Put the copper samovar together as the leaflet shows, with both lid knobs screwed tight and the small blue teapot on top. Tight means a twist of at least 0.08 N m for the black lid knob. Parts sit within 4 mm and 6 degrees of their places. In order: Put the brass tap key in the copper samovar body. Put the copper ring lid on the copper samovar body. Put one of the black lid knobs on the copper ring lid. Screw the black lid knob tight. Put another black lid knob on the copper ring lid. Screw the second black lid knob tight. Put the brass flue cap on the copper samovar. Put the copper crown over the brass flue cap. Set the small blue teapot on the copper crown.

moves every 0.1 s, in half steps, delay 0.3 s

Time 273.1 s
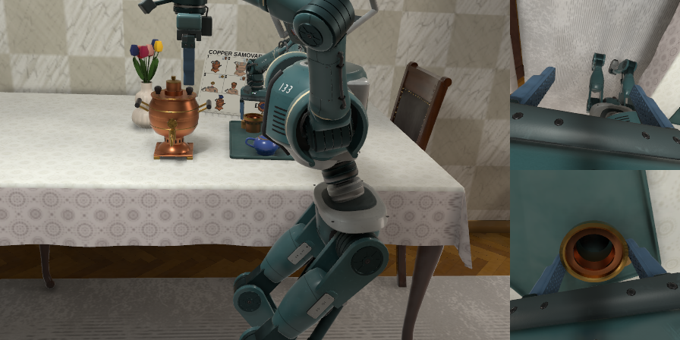C522 R510664788500600500401500516084e540582725 L471566528500600500491500600110e532530489

R500500500500500500494
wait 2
R500480500
R500460500
R499440496
R494430490
R489426478
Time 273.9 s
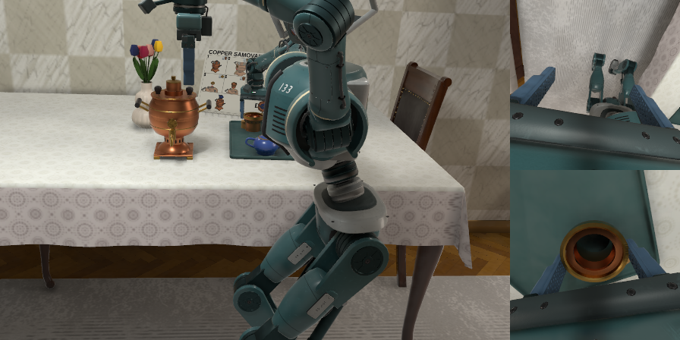C522 R510661788500600500401500516084e540582725 L471566528500600500491500600110e532530489

R484428470
R480430465
R476430466
R474430465
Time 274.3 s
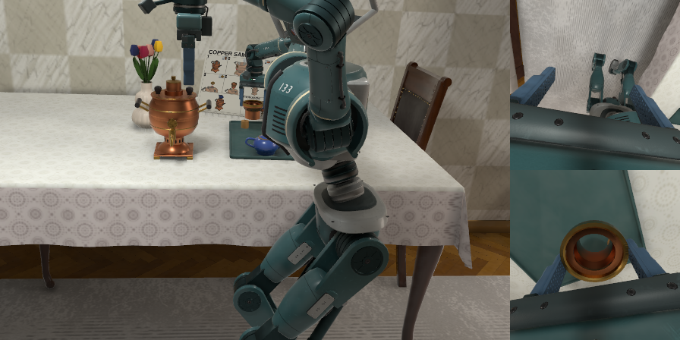C522 R508647785500600500401500516084e545575723 L471566528500600500491500600110e532530489

R473434463
R471436458
R470440456
R466444455
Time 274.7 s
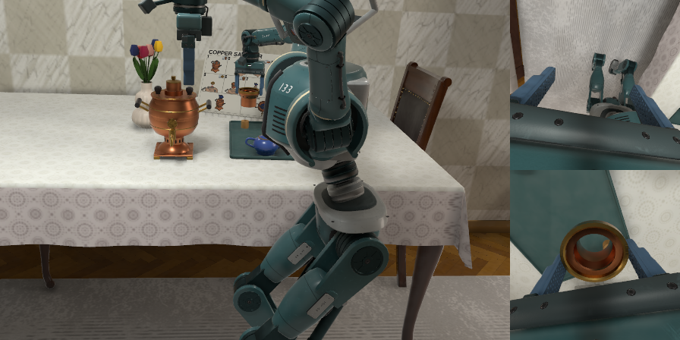C522 R503633778500600500401500516084e549567720 L471566528500600500491500600110e532530489

R459448456498496501500
R455452455e494488496
R452456454500496500500
R452456454500496500500
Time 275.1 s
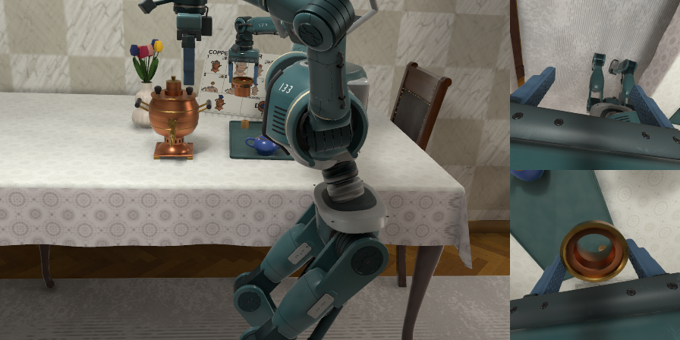C522 R496621769500600500401500516084e550560717 L471566528500600500491500600110e532530489

R453456452500496500500
R453454450498496501500
R453454450501496502500
R453454450500496500500
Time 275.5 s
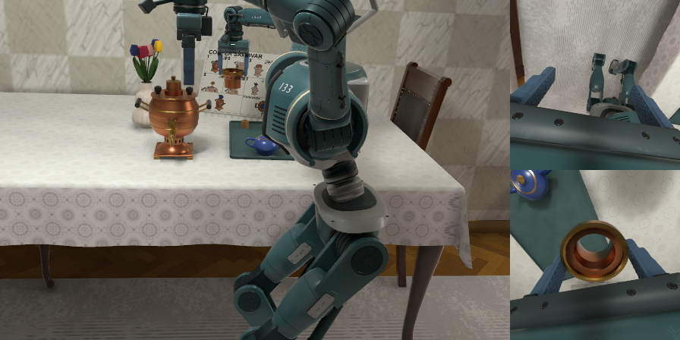C522 R487611760501600500401501513084e548557716 L471566528500600500491500600110e532530489

R455454451500496500500
R458454452498494501500
R458456452
R454456453500496500500
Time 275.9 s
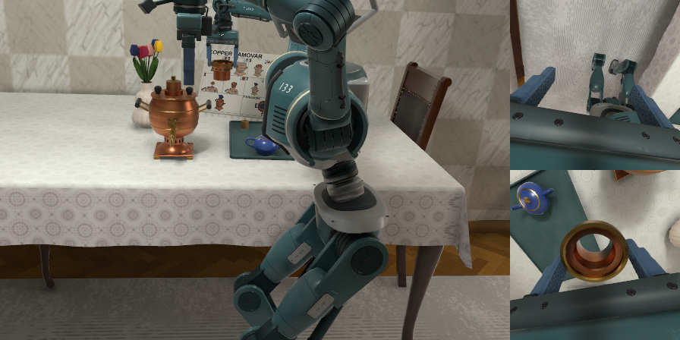C522 R477602749501600500400501510084e544553715 L471566528500600500491500600110e532530489

R450456453500496500500
R448458454499496503500
R450466453499496503500
R448478449500496500500
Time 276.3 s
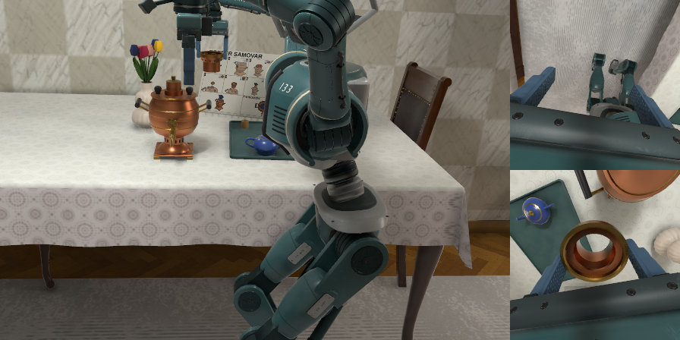C522 R467593739501600500400501506084e537549713 L471566528500600500491500600110e532530489

R445492446500494500500
R439500448500494500500
R436504450
R435510448500496500500e446486472
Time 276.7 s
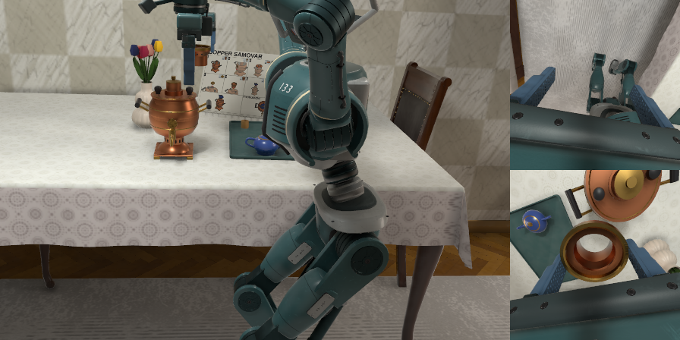C522 R457587729501600500400501503084e529544709 L471566528500600500491500600110e532530489

R441518448501496502500
R459522460
R474520478
R488512492
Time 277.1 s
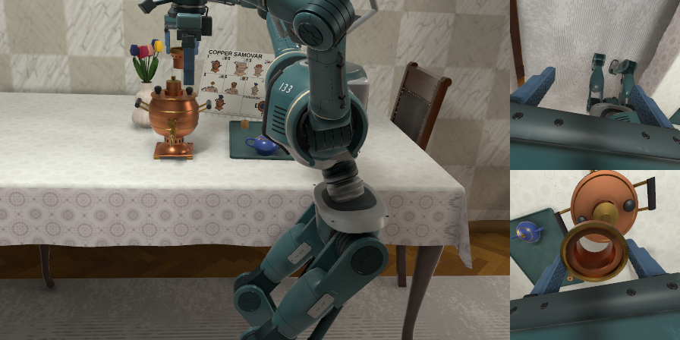C522 R443588718501600500400501500084e517541704 L471566528500600500491500600110e532530489

hold
R500500500
hold
hold
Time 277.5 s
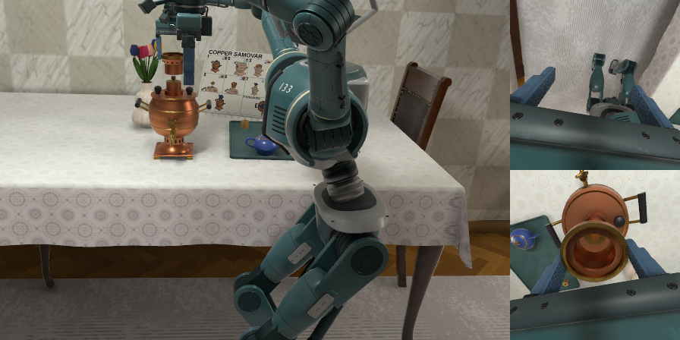C522 R438592714500600500400500499084e512541702 L471566528500600500491500600110e532530489

hold
R501502502
R499504503
R497508503
R496510501
R498512501
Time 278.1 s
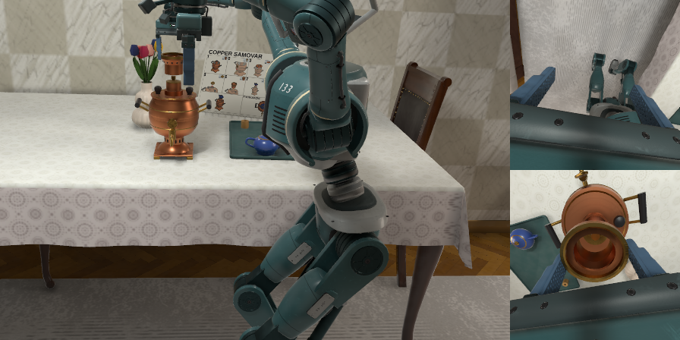C522 R438592714500600500400500499084e512541702 L471566528500600500491500600110e532530489

R500512500
R502512499
R502512499
R502510499
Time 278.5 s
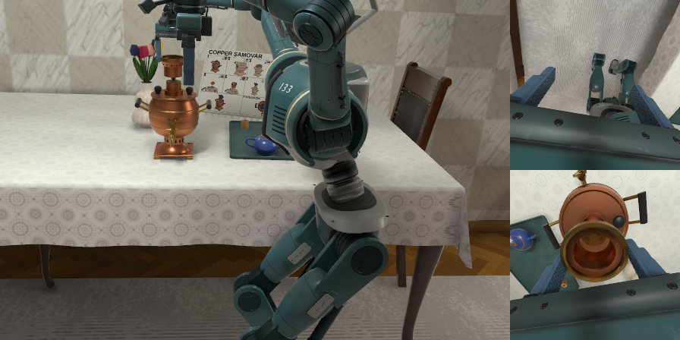C522 R438594714500600500400500499084e512542703 L471566528500600500491500600110e532530489

R501508497
hold
hold
hold
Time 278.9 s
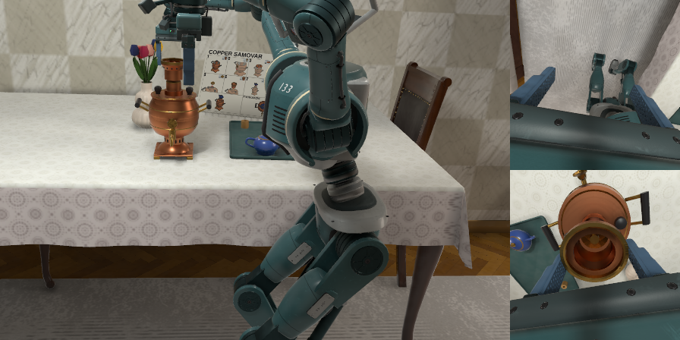C522 R438597714500600500400500499084e512543703 L471566528500600500491500600110e532530489

R500500500
R503504501
R503508501
R503508501
R500508500
R500506500
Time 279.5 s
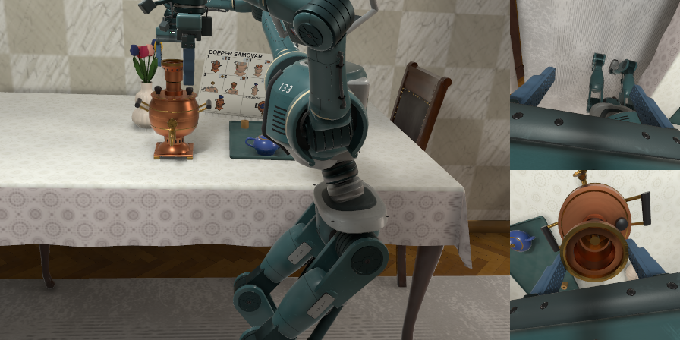C522 R438598714500600500400500499084e513543704 L471566528500600500491500600110e532530489

R500508500
R498508501
R498508501
R500508500
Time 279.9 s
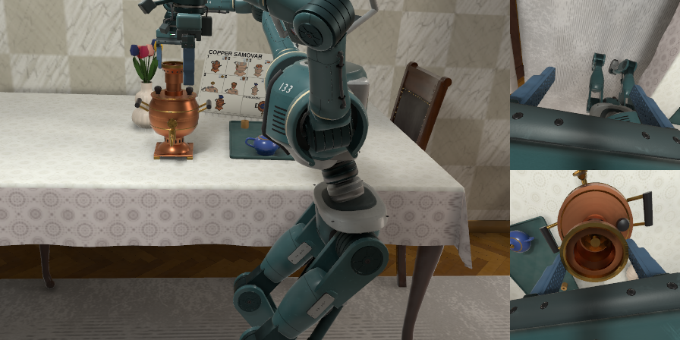C522 R439600714500600500400500499084e513543704 L471566528500600500491500600110e532530489

R501510497
R499510498
R500510500
R500508500
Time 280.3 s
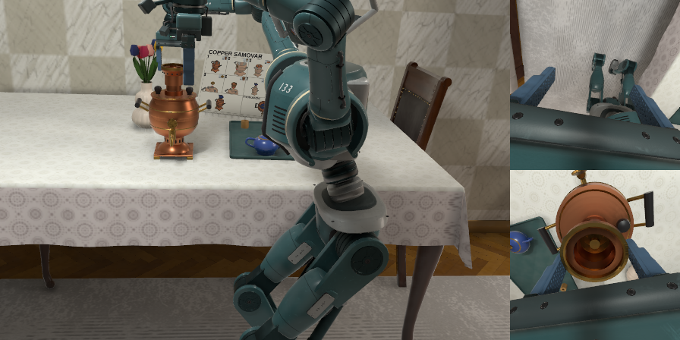C522 R438602714500600500400500499084e513544705 L471566528500600500491500600110e532530489

R500508500
R500506500
R502508499
R502508499
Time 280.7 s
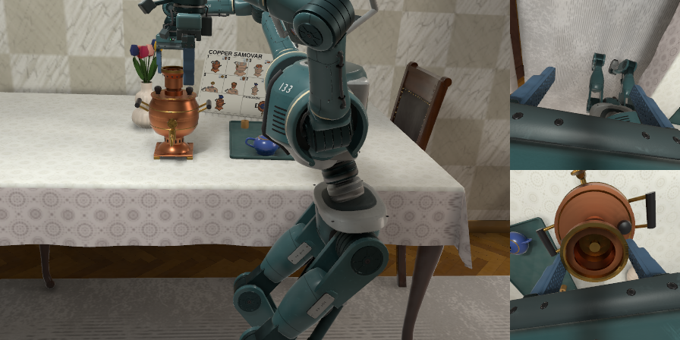C522 R438604714500600500400500499084e513545705 L471566528500600500491500600110e532530489

R500508500
R498508501
R498508501
R498508501
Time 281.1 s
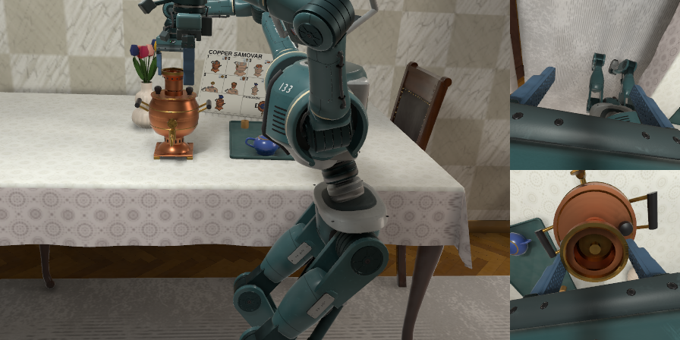C522 R438605714500600500400500499084e513545706 L471566528500600500491500600110e532530489

R500500500
hold
hold
hold
hold
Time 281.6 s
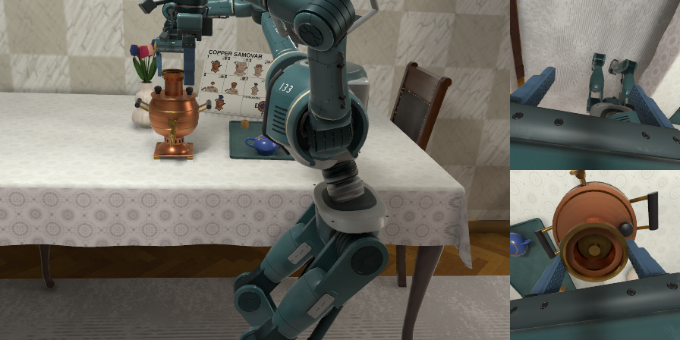C522 R438606714500600500400500499084e512546706 L471566528500600500491500600110e532530489

hold
R500500500500500500514
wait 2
R500498500
hold
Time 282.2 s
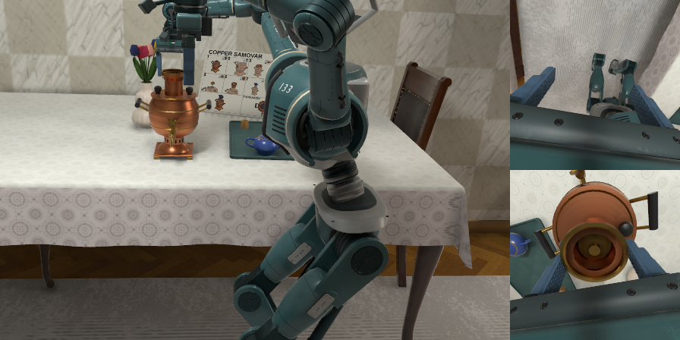C522 R438606714500600500400500499088e513545706 L471566528500600500491500600110e532530489

hold
hold
R502478499
R507458502500500500512
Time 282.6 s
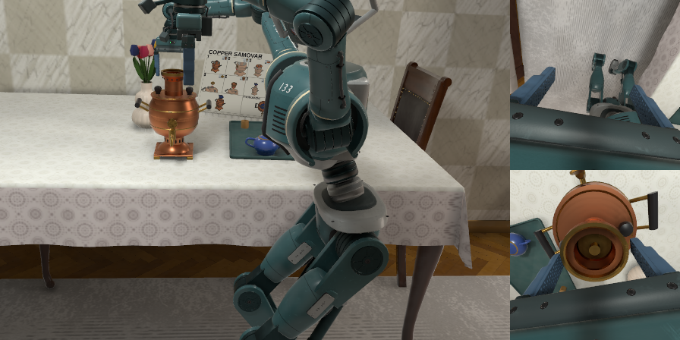C522 R438606714500600500400500499098e513545706 L471566528500600500491500600110e532530489

R525450503498508501500
R543460505498518501500
R563476508500528500500
R575492510500532500500
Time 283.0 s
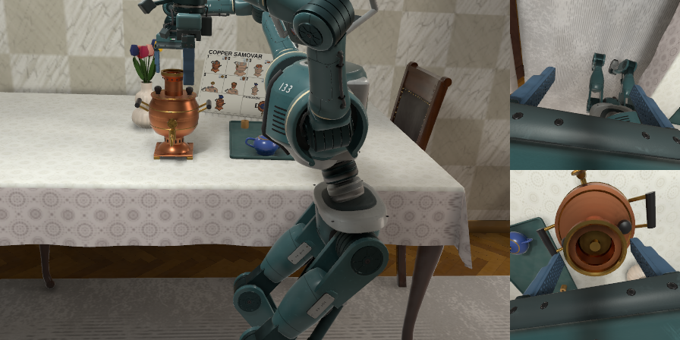C522 R439602714500600500400500499101e513544705 L471566528500600500491500600110e532530489

R576506509499534498500
R576516507499536498500e572496504
R574524508499536498500
R572526509500534500500
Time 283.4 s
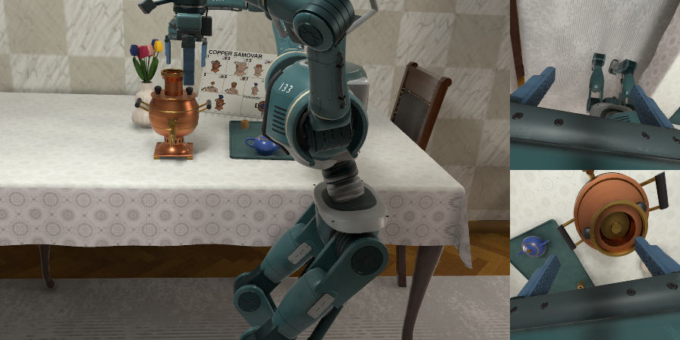C522 R450596716499600500401499517110e526543707 L471566528500600500491500600110e532530489

R569528512500534500500
R569528512499536498500e563506497
R569530512499536498500e562516500
R569532512500534500500e565524503
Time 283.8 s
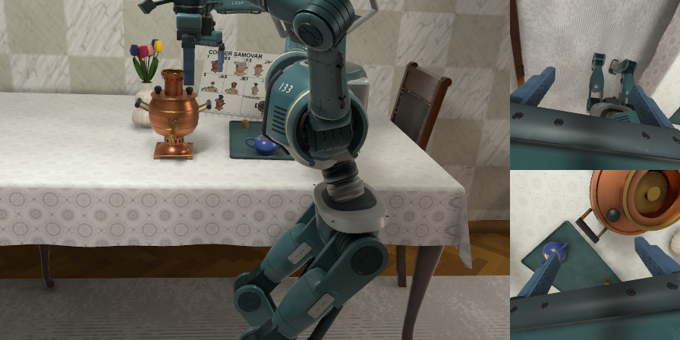C522 R466600717499600499409500541110e541542708 L471566528500600500491500600110e532530489

R571530511500534500500e568532504
R572526509499534498500e569538501
R571528507499534498500e568542499
R568530508501534497500e565544496
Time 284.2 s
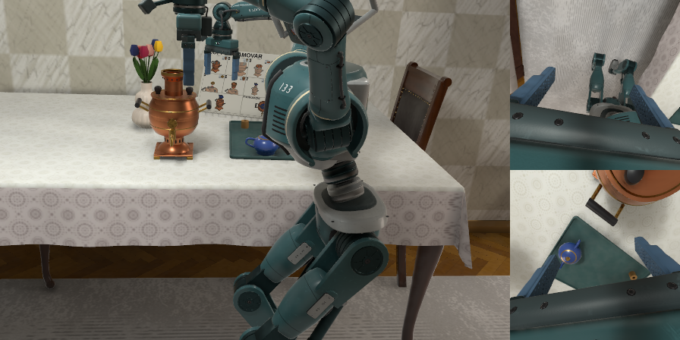C522 R480607720499600499422500563110e554545707 L471566528500600500491500600110e532530489

R562536506502534499500e561546496
R559542503500534500500e556552495
R555550504500534500500e554554494
R554558507499536498500e546542486
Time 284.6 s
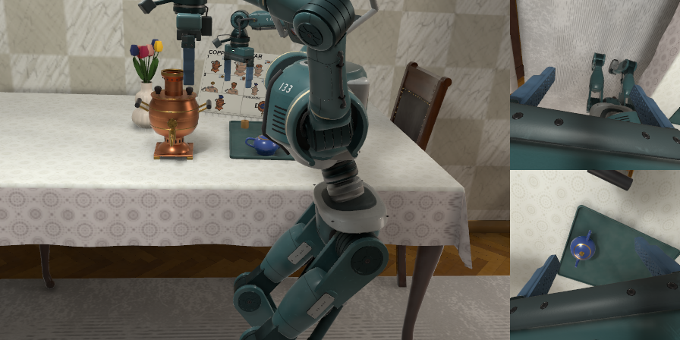C522 R495613722499600499440500580110e569554707 L471566528500600500491500600110e532529489

R553562503499534498500
R550560502499534498500
R548560501502534499500
R545564500500534500500
